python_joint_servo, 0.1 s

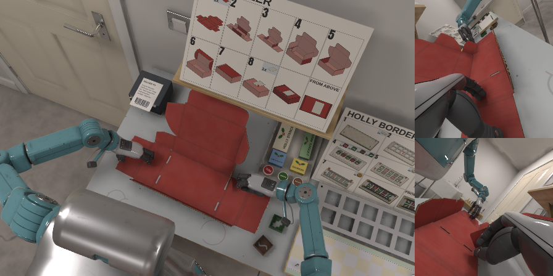R joints 42 44 -53 80 128 -63 -88, 437 -143 911, -5 53 -85, 3 85 53, 4, tips 15 37 124, 21 57 125, 4 56 125. L joints 21 59 -39 116 73 -53 -31, 375 223 877, 1 0 -100, -41 91 -1, 72, tips 15 -3 124, 21 -91 125, 4 -91 125. Torso joints 360. Base. Camera 23 -215 2281, 35 17 -92, 44 -90 0
right.servo_j([0.739, 0.774, -0.926, 1.395, 2.232, -1.098, -1.530])
right.gripper.move(0.004)
right.move_thumb(0.015, 0.037, 0.124)
right.move_index(0.021, 0.057, 0.125)
right.move_middle(0.004, 0.056, 0.125)
left.servo_j([0.373, 1.038, -0.679, 2.017, 1.278, -0.922, -0.548])
left.gripper.move(0.072)
left.move_thumb(0.015, -0.003, 0.124)
left.move_index(0.021, -0.091, 0.125)
left.move_middle(0.004, -0.091, 0.125)
torso.move(0.360)
base.move(0.000, 0.000, 0.000)

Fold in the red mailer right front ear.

right.servo_j([0.711, 0.828, -0.903, 1.452, 2.242, -1.098, -1.531])
left.servo_j([0.375, 1.028, -0.691, 2.007, 1.264, -0.936, -0.543])
left.move_thumb(0.015, -0.004, 0.125)
left.move_index(0.021, -0.090, 0.125)
left.move_middle(0.004, -0.091, 0.126)
